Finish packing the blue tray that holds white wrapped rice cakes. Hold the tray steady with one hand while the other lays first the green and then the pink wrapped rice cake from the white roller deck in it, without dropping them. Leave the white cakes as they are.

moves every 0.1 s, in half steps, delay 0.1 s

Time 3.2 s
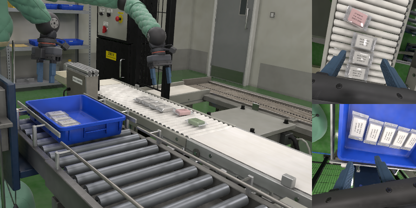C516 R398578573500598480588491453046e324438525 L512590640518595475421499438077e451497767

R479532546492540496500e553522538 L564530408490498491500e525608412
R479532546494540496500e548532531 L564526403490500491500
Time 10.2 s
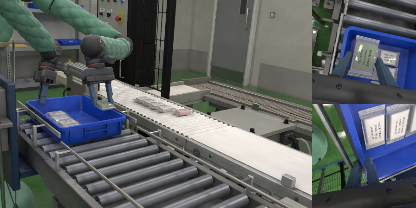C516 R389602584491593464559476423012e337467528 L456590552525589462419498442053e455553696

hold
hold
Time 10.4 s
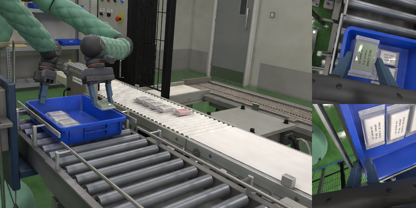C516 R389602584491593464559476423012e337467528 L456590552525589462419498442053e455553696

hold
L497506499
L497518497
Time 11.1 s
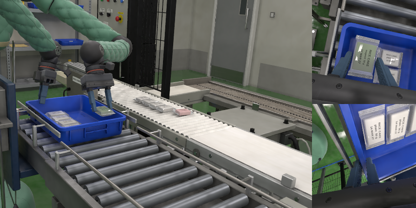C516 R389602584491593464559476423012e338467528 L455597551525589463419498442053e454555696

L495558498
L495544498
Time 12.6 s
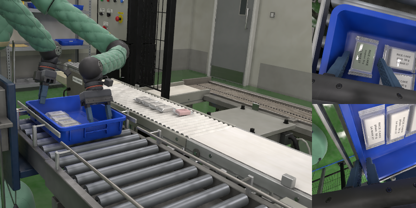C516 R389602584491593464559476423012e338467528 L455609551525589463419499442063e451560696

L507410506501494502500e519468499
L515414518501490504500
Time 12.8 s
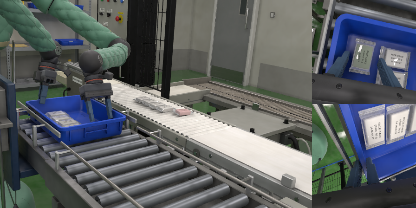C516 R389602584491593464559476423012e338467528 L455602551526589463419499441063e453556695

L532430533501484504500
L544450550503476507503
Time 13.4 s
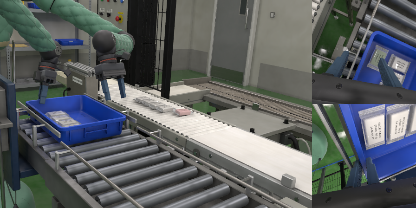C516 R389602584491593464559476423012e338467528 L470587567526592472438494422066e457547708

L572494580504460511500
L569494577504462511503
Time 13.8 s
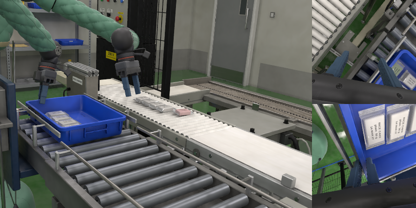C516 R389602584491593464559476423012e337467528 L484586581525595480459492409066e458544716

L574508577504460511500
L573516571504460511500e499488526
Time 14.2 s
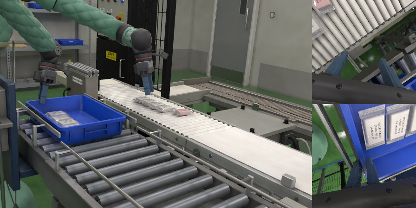C516 R389602584491593464559476423012e337467528 L499589596521597489487492401069e458540725

L574528566502462510500
L575528568504460511500
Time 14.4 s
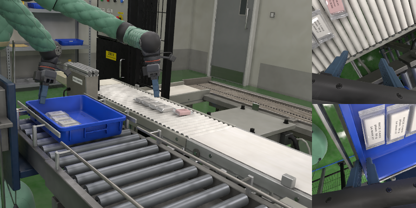C516 R389602584491593464559476423012e337467528 L507592603518598493501492400069e458539727

L573530565504462511500
L572528563504462511500
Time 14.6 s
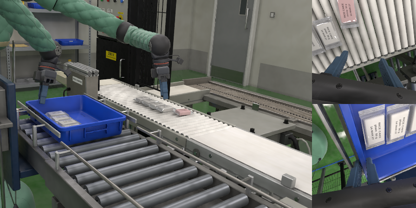C516 R389602584491593464559476423012e337467528 L517596612514599497518494402069e457539729

L565526559503466509500
L552518549503472507500
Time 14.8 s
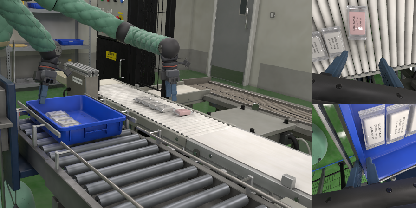C516 R389602584491593464559476423012e337467528 L525600618509600500531497405069e457539729

L539512537502478506500
L525508523501486502500
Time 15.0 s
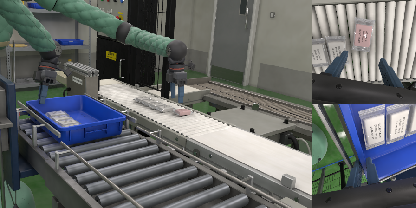C516 R389602584491593464559476423012e337467528 L530602623507600501540498408069e457540728

L511502511500492500500
hold
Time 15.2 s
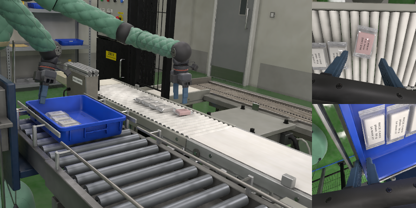C516 R389602584491593464559476423012e337467528 L532603624506600502544499410069e457540728

hold
L498496501
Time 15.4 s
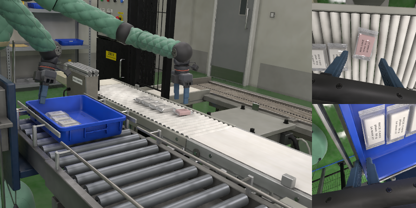C516 R389602584491593464559476423012e337467528 L532603625506600502545499411069e457540728

hold
hold
L501502502
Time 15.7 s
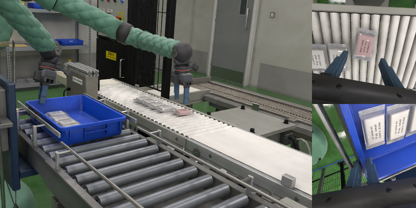C516 R389602584491593464559476423012e337467528 L533603625506600502545499411069e457540728

L503508503
L508518505
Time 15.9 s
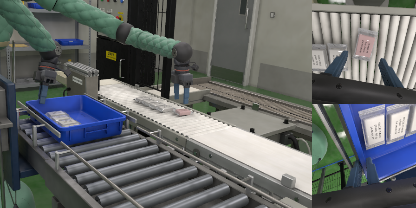C516 R389602584491593464559476423012e337467528 L533603625506600502545499411069e457540728

L511528507e502512476
L514536508
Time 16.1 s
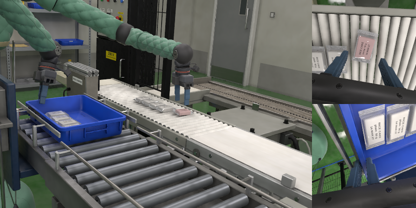C516 R389602584491593464559476423012e337467528 L534606626506600502545499411069e457541727

L514538508
L509534507
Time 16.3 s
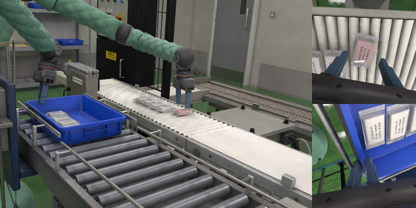C516 R389602584491593464559476423012e337467528 L536609626506600502545499411069e457541727

L506526504
L501516502
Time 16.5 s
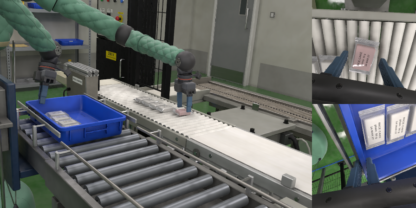C516 R389602584491593464559476423012e337467528 L537614627506600502545499411069e456542726

L498508501502500499460
L498502501502500499460
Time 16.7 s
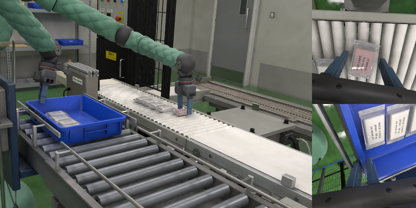C516 R389602584491593464559476423012e337467528 L538616627506600502545499411069e456543725

L497498499500500500460
L496496500500500500460
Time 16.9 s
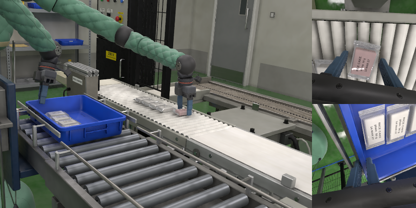C516 R389602584491593464559476423012e337467528 L538617627506600502545500411066e456544725

L496496501500500500490
L498496501500500500490
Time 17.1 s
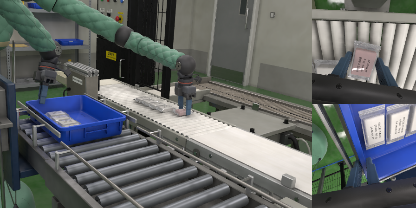C516 R389602584491593464559476423012e337467528 L538617627506600502545499411053e456544725

L498496501500500500490
hold
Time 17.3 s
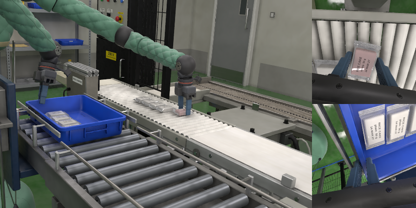C516 R389602584491593464559476423012e337467528 L538617627506600502545499411053e456544725

hold
hold
L493486498
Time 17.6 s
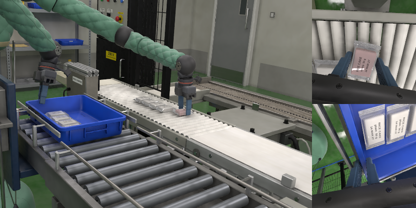C516 R389602584491593464559476423012e337467528 L538617627506600502545499411053e456544725

L487474494500502500500
L475458484500506500500
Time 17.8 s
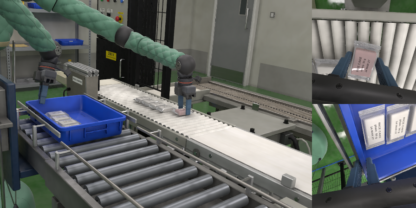C516 R389602584491593464559476423012e337467528 L537616627506600502545500411053e456544725

L462448473500512500500
L447440460500520500500
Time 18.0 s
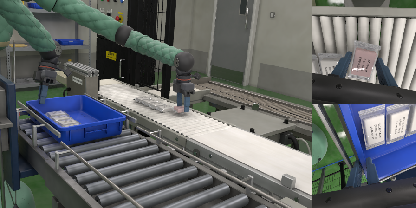C516 R389602584491593464559476423012e337467528 L534612625506600502542499409053e456543726

L435440452500526500500
L427444442500532500500
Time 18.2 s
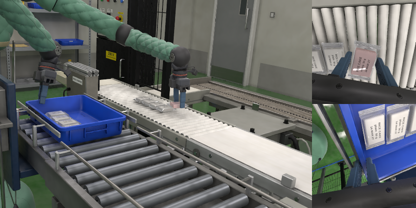C516 R389602584491593464559476423012e337467528 L529606621506600502535499406053e457541726

L421446438500536500500
L419450436501538502500e507502467
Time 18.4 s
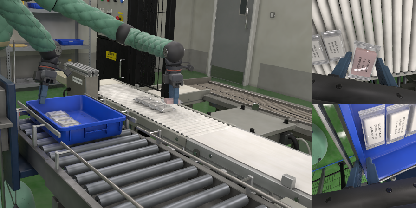C516 R389602584491593464559476423012e337467528 L520599613507600501520499402053e457541725

L417452437501538502500e507502467
L415458438499538503500e505506466
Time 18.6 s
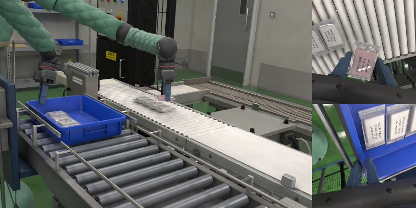C516 R389602584491593464559476423012e337467528 L511595607506600500507500400053e458540723

L412468441498538501500
L409478444500538500500
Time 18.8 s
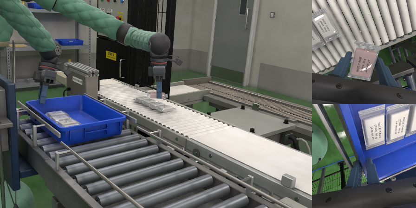C516 R389602584491593464559476423012e337467528 L505593602506600499497499400053e458540722

L403486446500538500500
L400494450501538502500
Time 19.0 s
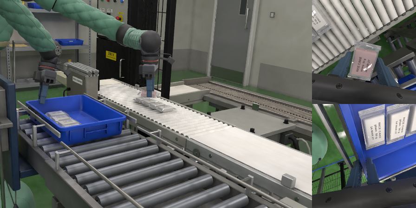C516 R389602584491593464559476423012e337467528 L496591597506600498483500401053e458541719

L398496448501540502500
L400498450500538500500
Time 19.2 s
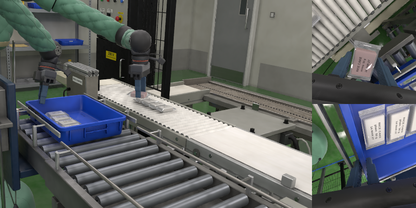C516 R389602584491593464559476423012e337467528 L486591591505600498470499405053e458543717

L398498448500538500500e497520458
L396498451500538500500e497518456
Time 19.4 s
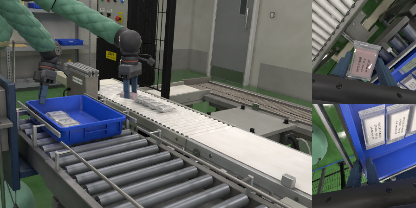C516 R389602584491593464559476423012e337467528 L476591586505600497457499410053e458545713

L396498449501538502500e495520453
L399500452501538502500
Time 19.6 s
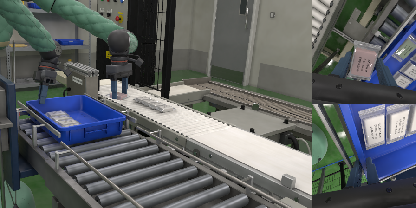C516 R389602584491593464559476423012e337467528 L463591580504600496442500418053e457548707

L403498453500538500500
L411496456500534500500
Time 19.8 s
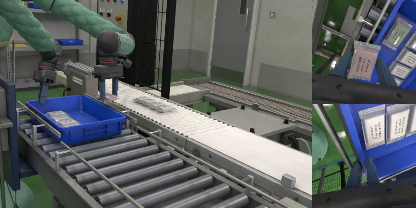C516 R389602584491593464559476423012e337467528 L455591576504600496434499425053e457549704

L426496461500526500500
L443498472500520500500
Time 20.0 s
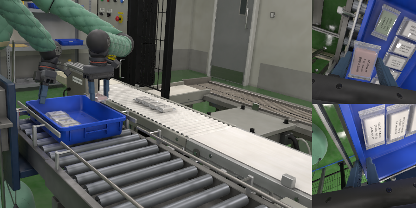C516 R389602584491593464559476423012e338467528 L447591572503600496426500433053e456551699

L462498484500514500500
L480496492
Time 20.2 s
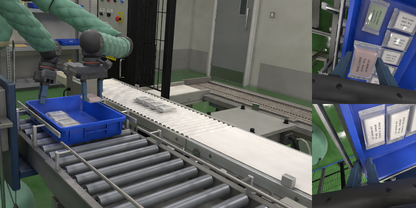C516 R389602584491593464559476423012e338467528 L442591570503600495422500438053e455552695

hold
hold
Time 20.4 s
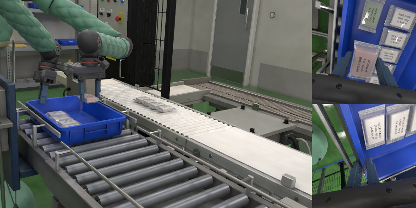C516 R390602584491593464559476423012e338467528 L441591569503600495421499439053e455553694

hold
L497506499
L497518499
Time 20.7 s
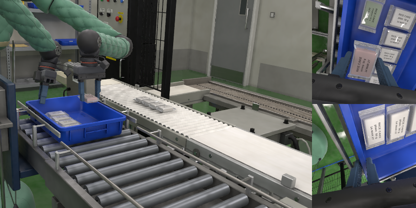C516 R390602584491593464559476423012e337467528 L441591569503600495421499439053e455553694

L498536501
L498548501
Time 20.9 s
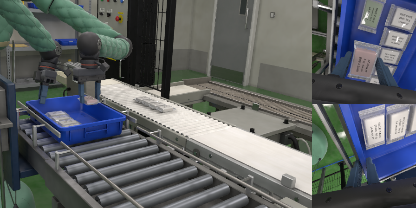C516 R390602584491593464559476423012e337467528 L441594569503600495421499439053e455554694

L498562501
L498562501
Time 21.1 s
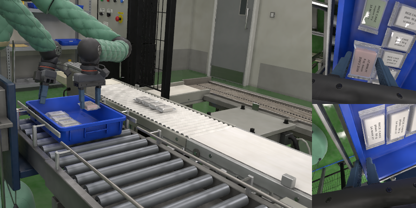C516 R390602584491593464559476423012e337467528 L441600569503600496421499439053e453555695

L500558500498498501500
L498546501
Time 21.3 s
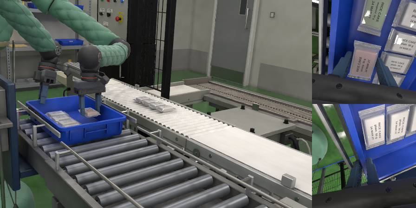C516 R390602584491593464559476423012e337467528 L441607569503600496421499439053e452557696

L497528499
L496514500499500498514
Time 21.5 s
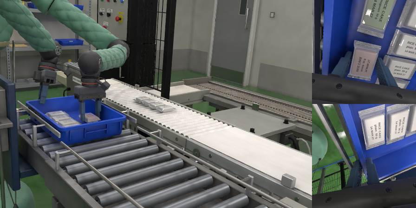C516 R390602584491593464559476423012e337467528 L441612569502600495421498438053e451560697

L497504499499500498510
hold
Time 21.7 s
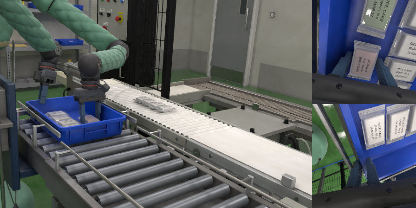C516 R390602584491593464559476423012e337467528 L441613569503600495421499438053e450560697

hold
hold
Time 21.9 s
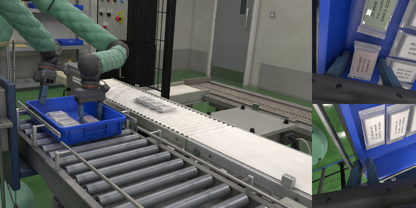C516 R390602584491593464559476423012e337467528 L441613569503600494421499438063e450560697

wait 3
L496484500
R495500498500500500535 L496470500e509486495
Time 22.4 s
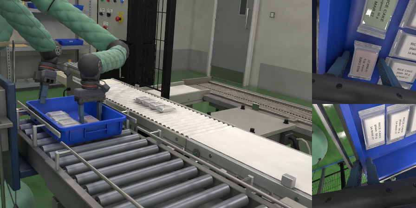C516 R390602584491593464559476423012e337467528 L441612569503600495421499438063e451560697

L497446499
L500426500500500500506
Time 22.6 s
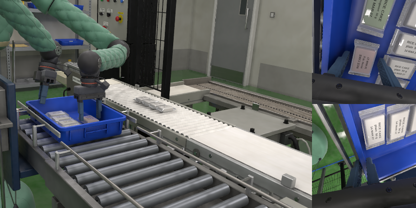C516 R390602584491593465559477423012e337467528 L441610569503600494421499438063e451559697

L502404499
R493498498 L507392502502500499519
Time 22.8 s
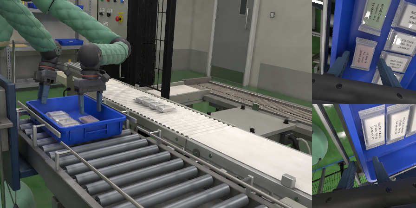C516 R390602584491593465559476423046e337467527 L441601569503600494421499438066e453556696

R493492498 L515386505
R495482498499500498504 L518392508501500502513
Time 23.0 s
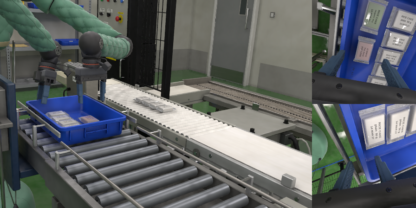C516 R389602584491593464559476423047e337467528 L443590569503600495421499438082e455553695

R496464500 L522398509
R497444503498500501512 L521414511500500500505
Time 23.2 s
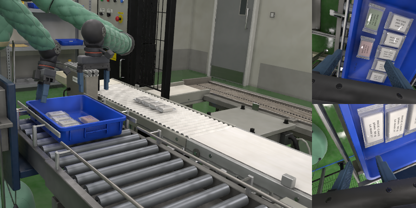C516 R389600583492593464559476423051e337466527 L445580570502600495421499438095e457549695

R500424504 L519438510
R500412504500500500512 L513462512
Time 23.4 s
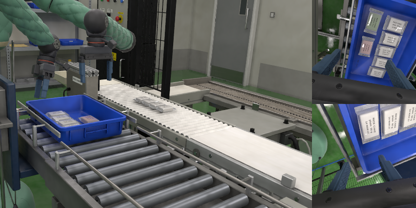C516 R389592583491593464559476423063e335459527 L447571571503600495421499438100e459544696

R500412504e476448494 L507480508
R498428501500500500505e482456498
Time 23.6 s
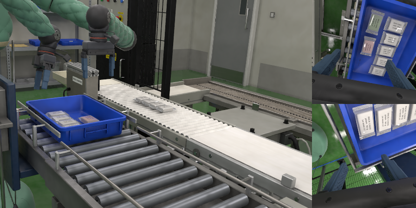C516 R389585584492593464559476423075e333456527 L449569572503600494421499438100e460544696

R495448498 L496496495
R496464495 L494498496
